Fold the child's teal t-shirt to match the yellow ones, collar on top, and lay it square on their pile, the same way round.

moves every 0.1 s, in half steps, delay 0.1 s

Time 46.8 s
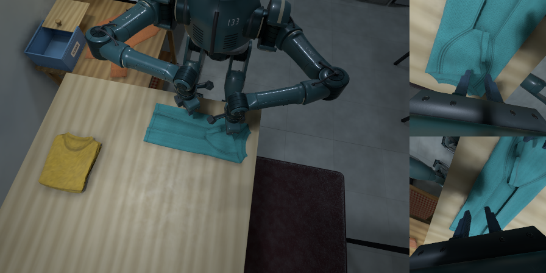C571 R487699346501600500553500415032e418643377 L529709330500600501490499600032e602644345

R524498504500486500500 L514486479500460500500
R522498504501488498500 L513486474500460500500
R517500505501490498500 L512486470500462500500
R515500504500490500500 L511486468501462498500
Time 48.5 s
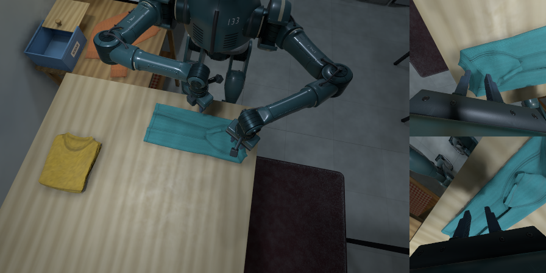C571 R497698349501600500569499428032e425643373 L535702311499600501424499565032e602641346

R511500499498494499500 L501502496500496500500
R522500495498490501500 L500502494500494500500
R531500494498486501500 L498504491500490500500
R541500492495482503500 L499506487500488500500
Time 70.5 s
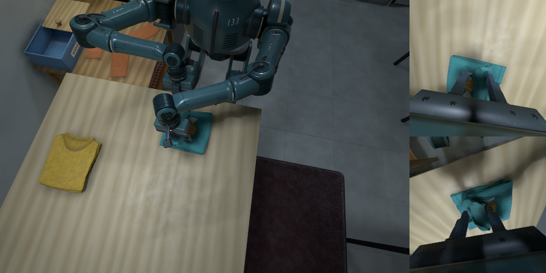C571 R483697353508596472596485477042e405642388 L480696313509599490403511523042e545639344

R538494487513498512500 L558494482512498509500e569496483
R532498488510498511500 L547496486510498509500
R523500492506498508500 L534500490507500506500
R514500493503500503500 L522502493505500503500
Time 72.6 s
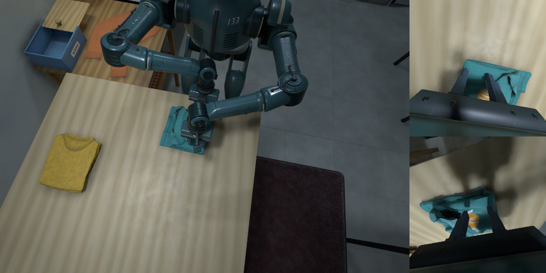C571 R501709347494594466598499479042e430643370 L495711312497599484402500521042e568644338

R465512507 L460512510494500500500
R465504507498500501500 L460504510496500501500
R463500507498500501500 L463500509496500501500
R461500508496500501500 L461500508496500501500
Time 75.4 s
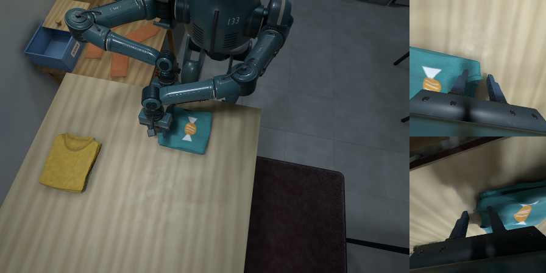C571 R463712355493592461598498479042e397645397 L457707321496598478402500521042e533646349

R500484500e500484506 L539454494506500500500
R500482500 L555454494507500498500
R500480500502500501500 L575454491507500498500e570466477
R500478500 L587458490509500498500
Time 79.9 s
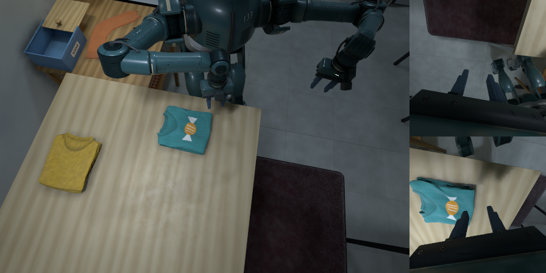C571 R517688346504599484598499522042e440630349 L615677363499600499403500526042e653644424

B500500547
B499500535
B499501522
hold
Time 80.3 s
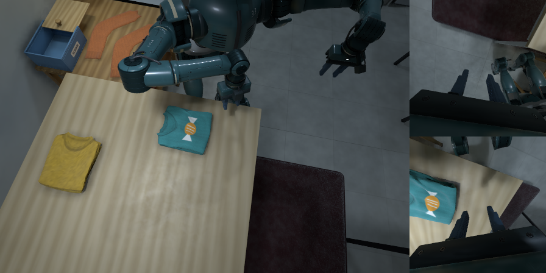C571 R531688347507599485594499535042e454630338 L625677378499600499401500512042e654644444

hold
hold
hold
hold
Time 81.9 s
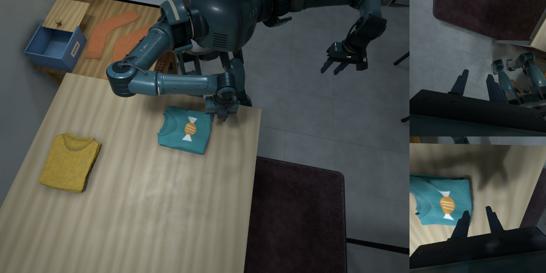C571 R516695334498600494600502504037e442637340 L626677380500600499401500510042e654644446

R475530479507526504500
R480532482507522504500
R483538485506516502500
R488540489502512501500
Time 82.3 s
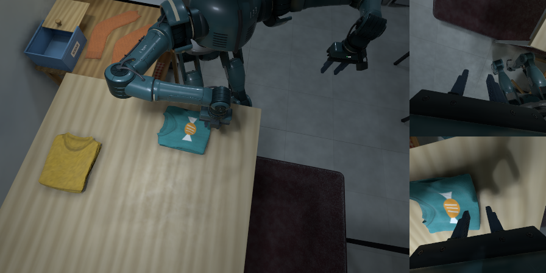C571 R511702329495600501599505486037e440639340 L626677380500600499401500510042e654643446

R492536492501508502500
R493528494501506502500
R497520497
R499514498500502500500
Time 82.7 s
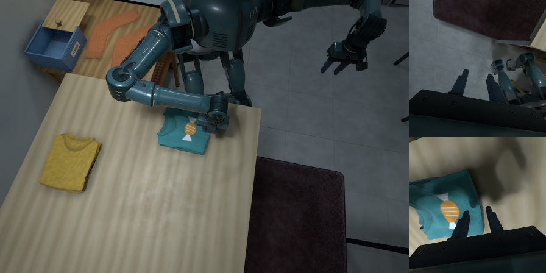C571 R509709328494600502598506480037e439643339 L626677380500600499401500510042e654643446

R500506500
hold
hold
hold
R500506500
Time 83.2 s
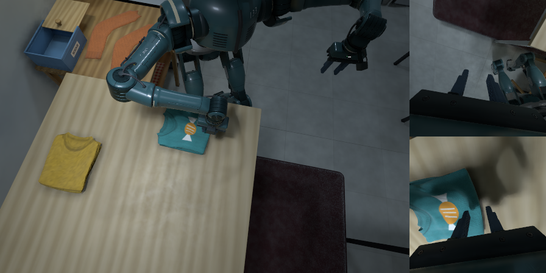C571 R509710328494600502598506480037e439644339 L626677380500600499401500510042e654643446

R501516498
R501524498498500499500
R501526498
R500526500
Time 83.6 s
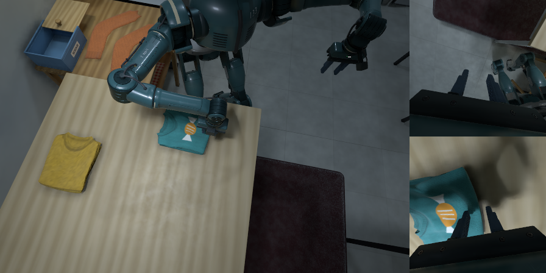C571 R510713327494600502598506480037e440645339 L626677380500600499401500510042e654643446

R500528500
R500524500
R500520500
R498518499
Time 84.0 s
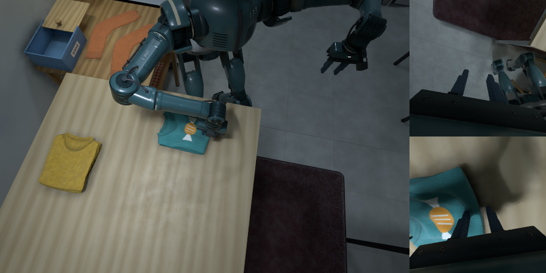C571 R510719327494600502598506480037e440647338 L626677380500600499401500510042e654643446

R498516499
R500512500
hold
hold
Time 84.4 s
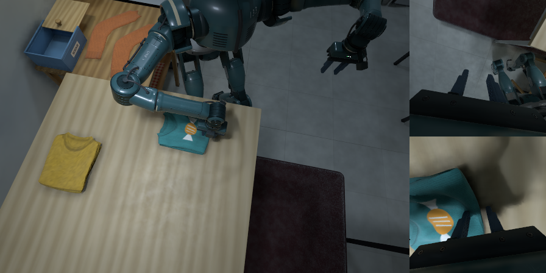C571 R510720327494600501598506480037e440648338 L626677380500600499401500510042e654643446

R498506501
hold
hold
R500506500
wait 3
R500504500500502500463
hold
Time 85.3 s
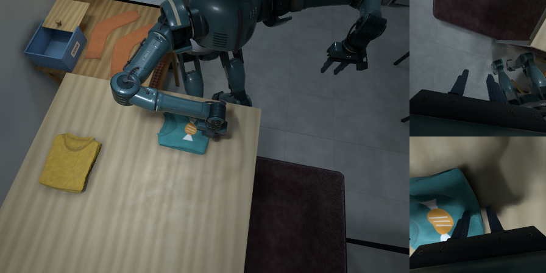C571 R510720327494600501598506480037e440648338 L626677380500600499401500510042e654643446

hold
hold
hold
hold
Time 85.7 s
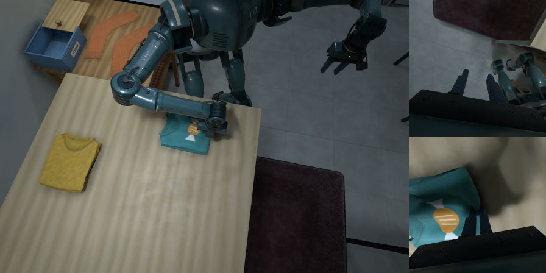C571 R510720327494600501598507479006e441648338 L626677380500600499401500510042e654643446

R499506502
hold
R500504500
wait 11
R498502499 L500496500
R498490499e498488499 L500486500e500486500
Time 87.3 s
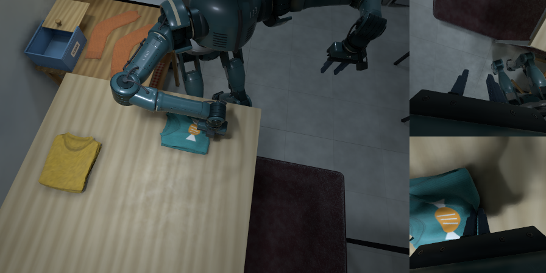C571 R509719327494600501598506479005e440648338 L626677380500600499401500510042e654643446

R499472502e500470500 L501468498e500468500
R500456500e500456500 L500454500e500456500
R500444500e499452502 L500446500e499452498
R500448500e498456501 L500450500e499456498
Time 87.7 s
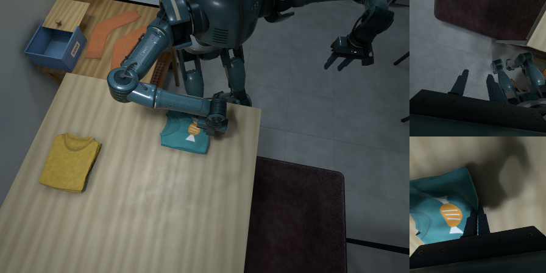C571 R509713327494600501598506479005e440643338 L626669380500600499401500510042e654638446

R500460500e500462500 L500460500e500462500
R500464500e500462500 L500464500e500462500
R500464500e500462500 L500464500e500462500
R502462501e500462500 L500462500e500462500
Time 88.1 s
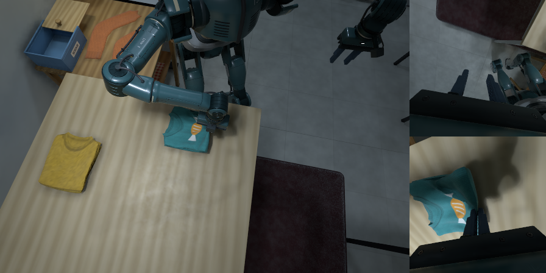C571 R509703327494600501598506479005e440632338 L626659380500600499401500510042e654627446

R500464500e500464500 L500464500e500464500
R500468500e500466500 L500470500e500466500
R500482500e501474498 L500482500e501474502
hold
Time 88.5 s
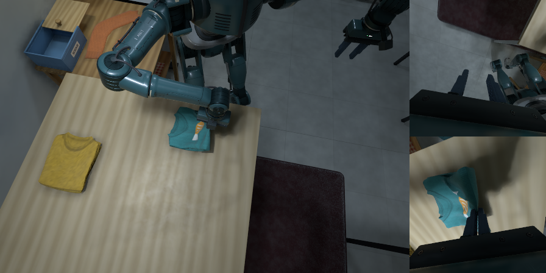C571 R509696327494600501598506479005e440627338 L626653380500600499401500510042e654621446

hold
L500502500
hold
hold
R500498500
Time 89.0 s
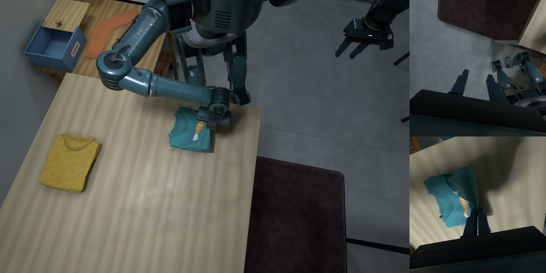C571 R509696327494600501598506479005e440625338 L626653380500600499401500510042e654620446

R498496499
R498490501
R498486501
R498482501
R496480499502498501500
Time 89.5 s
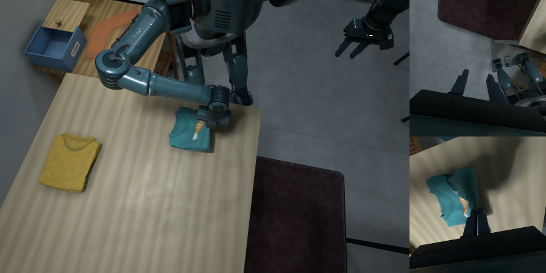C571 R509695327494600501598506479005e440624338 L626653380500600499401500510042e654620446

R496476501
R494472500
R491468502
R487464501
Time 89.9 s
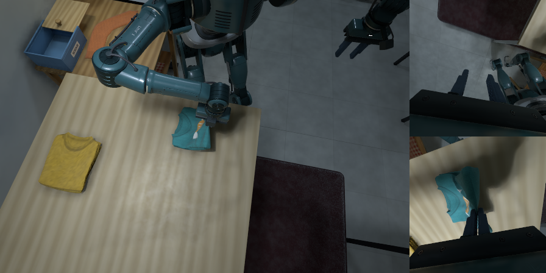C571 R508689327494600502598506480005e438622340 L626653380500600499401500510042e654620446

R482462504
R480460505
R478458507
R474456506
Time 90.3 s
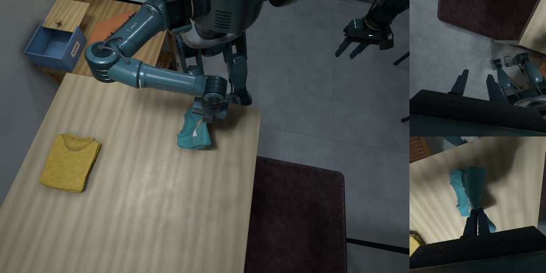C571 R505682328494600502598506480005e434620342 L626653380500600499401500510042e654620446

R465456505
R459454508e464486528
R454458511
R451460512
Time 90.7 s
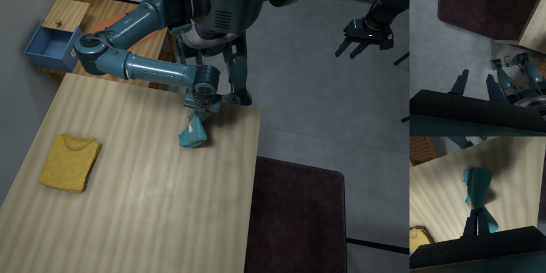C571 R498673329494600502598506480005e428618346 L626653380500600499401500510042e654620446

R451464512
R450466510
R446468511502502501500
R444472510502504501500
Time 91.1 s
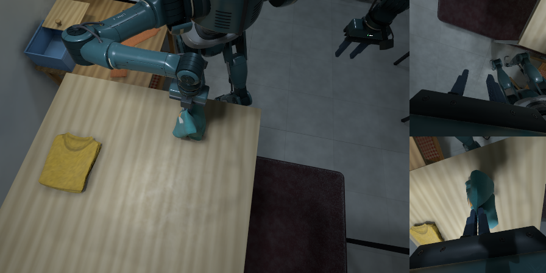C571 R487665332494600502598506480005e419618353 L626653380500600499401500510042e654620446

R441474511500504500500
R441476511499504502500
R440478509499504502500
R440482509500504500500
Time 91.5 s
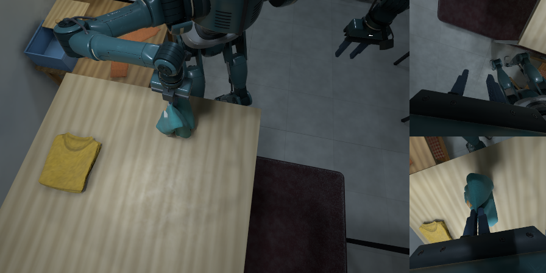C571 R475659334494600502597506477005e411622362 L626653380500600499401500510042e654620446

R440488509500508500500
R440492509500514500500
R438496509500522500500
R442498508498526499500
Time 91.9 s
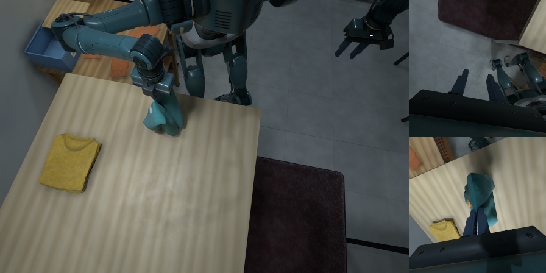C571 R462656336495600502596506471005e404627371 L626653380500600499401500510042e654620446

R457498505498522499500
R472498503500514500500
R481498501500510500500
R481498501500510500500e494504515
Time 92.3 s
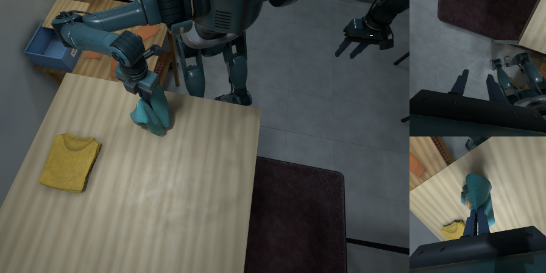C571 R453656337496600502590505458005e400631378 L626653380500600499401500510042e654620446

R481498501500510500500
R483500502500510500500
R477500502498512499500e491494527 Le498500499
R460498504498520499500
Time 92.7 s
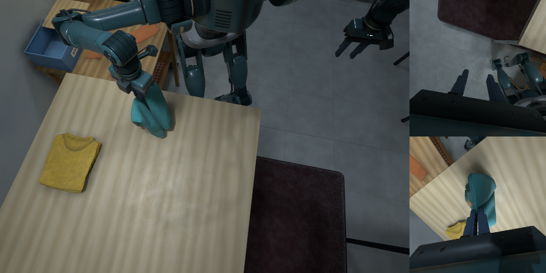C571 R449656337496600503587504451005e399632381 L626653380500600499401500510042e655620446

R441496505498528499500
R435496504499530498500e486500554 Le498500499
R437498504499530498500
R437500504499530498500e490486553 Le499500502
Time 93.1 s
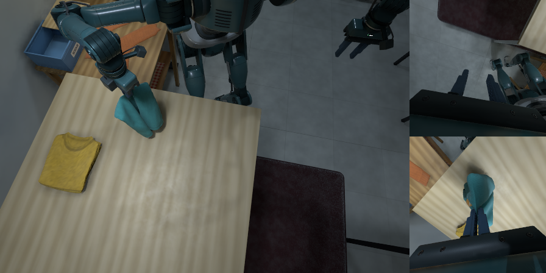C571 R438655338498600502578502437004e396632390 L626653380500600499401500510042e654619446

R435498504498530499500e492476556
R433498503498530499500e495472552
R435498502498532499500e497466549 Le501506498
R435500502499532498500e502460548
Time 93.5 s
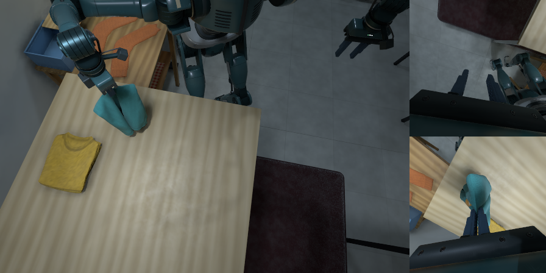C571 R425655338500600501562501422004e394628401 L626653380500600499401500510042e654619446

R437500502499532498500e503460542
R437500502500532500500e506456533
R438500500502534501500e510450525
R438502498501536502500
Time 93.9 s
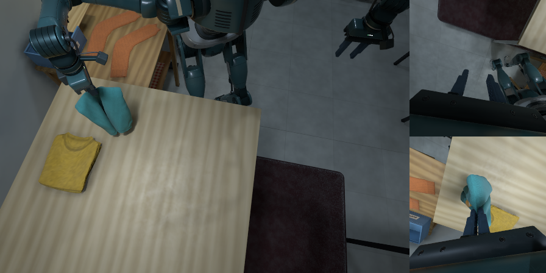C571 R411655338501600501542500409004e395619410 L626653380500600499401500510042e654620446

R438502498501536502500
R441502497502532501500
R443502497504530501500
R449504497504528501500
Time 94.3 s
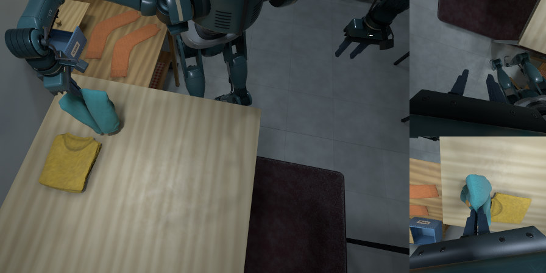C571 R398655338501600502518502402004e396615411 L626653380500600499401500510042e654620446

R455504497502526501500
R459504498502524501500
R464502497501522502500
R468502496501520502500
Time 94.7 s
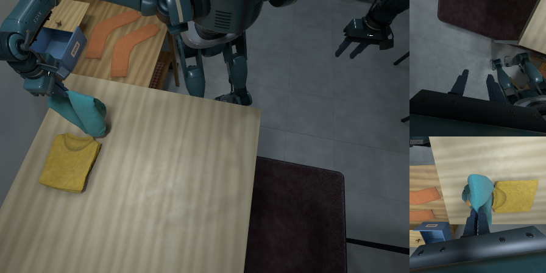C571 R387656337502600504497504400004e396614409 L626653380500600499401500510042e654620446

R470502496500516500500
R474502497500514500500
R478502498500512500500
R484500498501510502500
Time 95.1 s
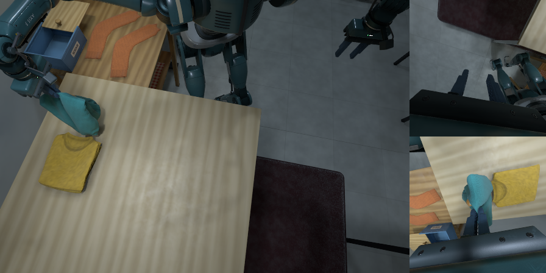C571 R381657336502600504486504401004e396614407 L626653380500600499401500510042e654620446

R488500499501508502500
R492500498
R496500499500502500500
R498500499
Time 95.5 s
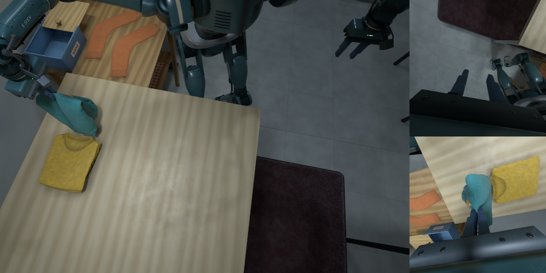C571 R379657336501600505481505402004e396614406 L626653380500600499401500510042e654620446

hold
hold
hold
hold
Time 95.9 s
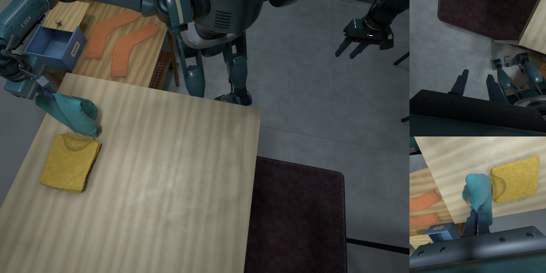C571 R378657336501600505481505402004e396614406 L626653380500600499401500510042e654620446

hold
hold
hold
hold
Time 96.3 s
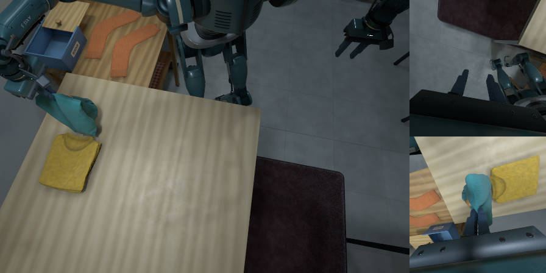C571 R378657336501600505481505402004e396614406 L626653380500600499401500510042e654620446

hold
hold
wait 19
R501498502
R501498504
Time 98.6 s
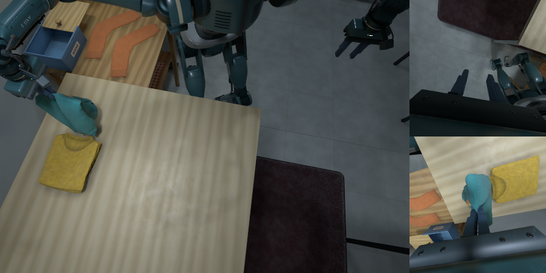C571 R378657336501600505481505402004e396614406 L626653380500600499401500510042e654620446

R501500511
R503500513501502498500
R504500518
R505500522
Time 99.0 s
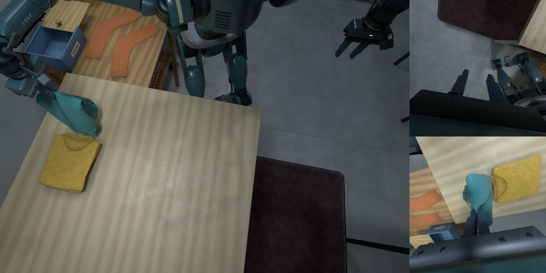C571 R379657338502600505480505402004e396614408 L626653380500600499401500510042e654620446

R506500526
R506498531
R506498533
R505500535502498499500
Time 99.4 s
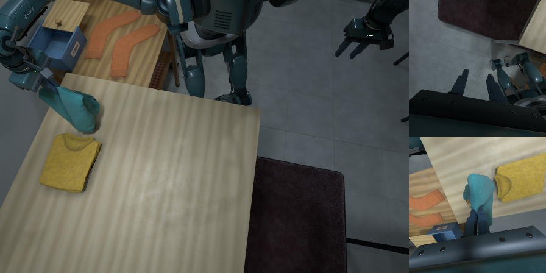C571 R380657343502600505480505402004e397612413 L626653380500600499401500510042e654620446

R507500537
R508502539
R508500539
R507500537502500499500
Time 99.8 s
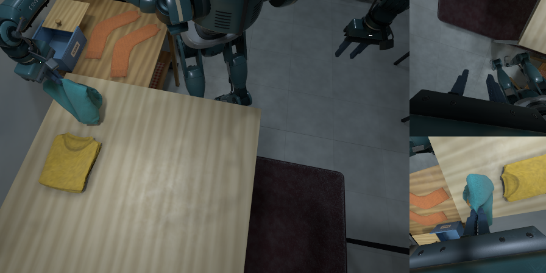C571 R381657351502600506481506402004e398611421 L626653380500600499401500510042e654620446

R507502535
R508502533
R508502533502500501500
R506504533504500499500
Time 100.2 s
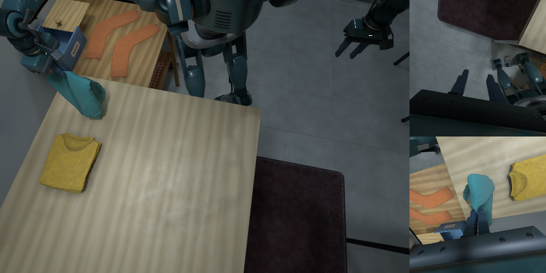C571 R383658358503600507481507402004e399610428 L626653380500600499401500510042e654620446

R508514533507500498500
R506524531507500498500
R505530520507500498500
R502532509509500498500
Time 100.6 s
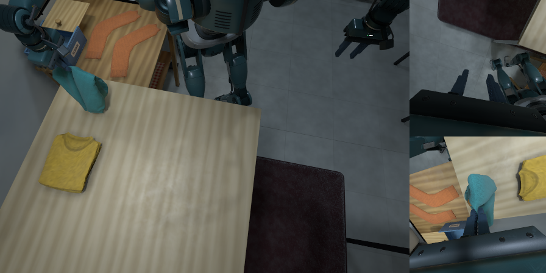C571 R384661366504599511481512402004e401610433 L626653380500600499401500510042e654620446

R498532491508500500500
R495530478506502500500
R494530469507500498500
R492530467506500500500
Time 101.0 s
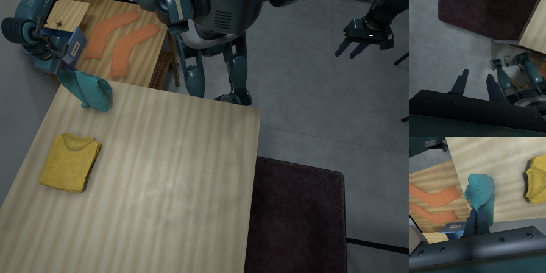C571 R384667364505599516481516403004e400611429 L626653380500600499401500510042e654620446

R492528467506500500500
R494528469e487518462
R495526472502500501500
R493526471
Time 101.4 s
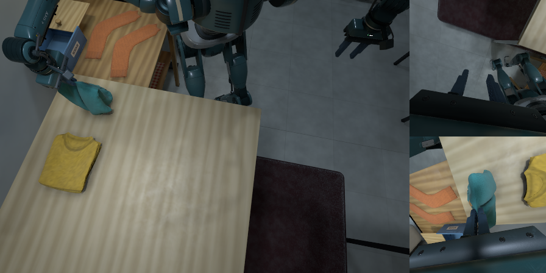C571 R383673357506598520482521404004e397613420 L626653380500600499401500510042e654620446

R494526469502500501500
R495526470502500499500
R495526470
R493526471502500501500
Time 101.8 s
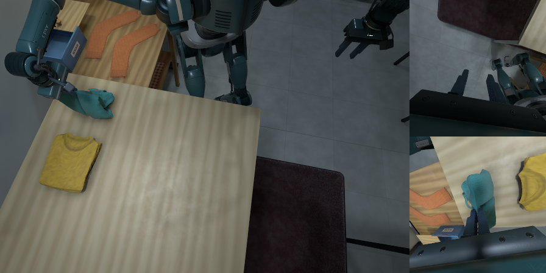C571 R381679351506597521482522404004e396616412 L626653380500600499401500510042e654620446

R493526471
R493526471
R495526472
R495528472
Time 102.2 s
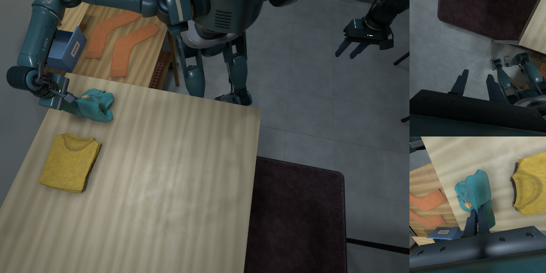C571 R380684345506597522482523404004e395619405 L626653380500600499401500510042e654620446

R493528471
R493528471498500499500
R495528472
R494530474498500501500
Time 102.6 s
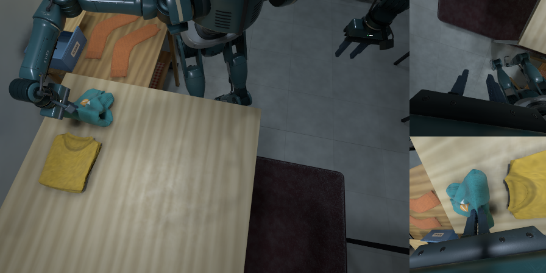C571 R379691338506597522482523404004e395623397 L626653380500600499401500510042e654620446

R494528474498500501500
R494524476
R495522478
R497520481498500501500
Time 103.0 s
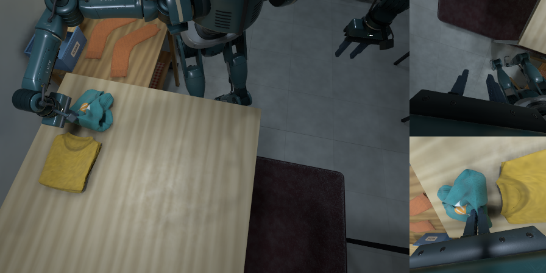C571 R378696333506598521482521404004e396625392 L626653380500600499401500510042e654620446

R498518485
R497514487
R497512489
R498510491
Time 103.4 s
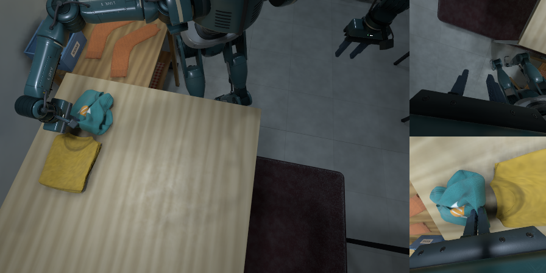C571 R377700330505598520482520404004e396627389 L626653380500600499401500510042e654620446

R499506496
R499502498
hold
hold
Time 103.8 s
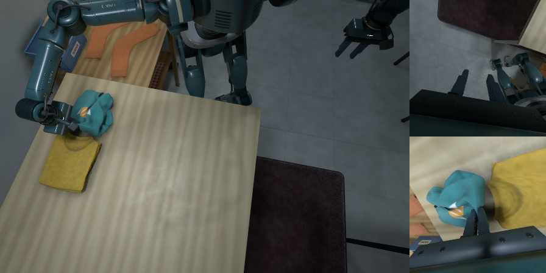C571 R377701329505598520481520404004e397628387 L626653380500600499401500510042e654620446

hold
R500506500
R501512498498500499500
R501520498496500501500
R501526498496500501500
